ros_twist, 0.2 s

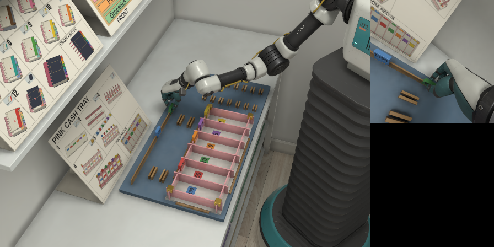R 506 -489 61, 1 -2 -100, 53 -85 2, 0, tips 15 35 124, 16 56 126, 6 44 69, -10 40 61, -21 40 55. Base. Camera 1215 637 1261, -41 -59 -70, -81 58 -2

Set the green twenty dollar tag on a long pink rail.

twist: {linear: {x: -0.001, y: 0.002, z: 0.005}, angular: {x: 0.00, y: 0.00, z: 0.00}}
gripper: {position: 0.000}
thumb: {thumb_x: 0.000, thumb_y: 0.000, thumb_z: 0.000}
index: {index_x: 0.000, index_y: 0.000, index_z: 0.000}
middle: {middle_x: 0.000, middle_y: 0.001, middle_z: -0.008}
ring: {ring_x: 0.000, ring_y: 0.000, ring_z: 0.000}
little: {little_x: 0.000, little_y: 0.000, little_z: 0.000}
cmd_vel: {linear: {x: 0.000, y: 0.000}, angular: {z: 0.00}}
